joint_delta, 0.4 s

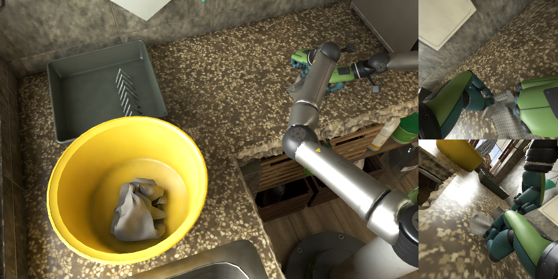R joints 61 56 -83 99 93 -18 -25, 571 -148 12, 24 30 -93, 56 74 38, 0, tips 22 44 81, 17 48 124, 6 43 74, -10 41 67, -22 39 60. L joints 75 1 -78 66 45 -69 49, 651 -117 77, 0 0 -100, -95 31 0, 0, tips 14 -37 126, 17 -51 126, 6 -44 67, -10 -41 61, -22 -40 55. Camera 148 696 1073, 42 -31 -86, -61 -79 -1

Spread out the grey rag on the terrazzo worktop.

R499499499500498501501500t500500500i500500500m500500500r500500500l500500501 L514437451345554605439500t501489497i501507498m500500500r500500500l500500500
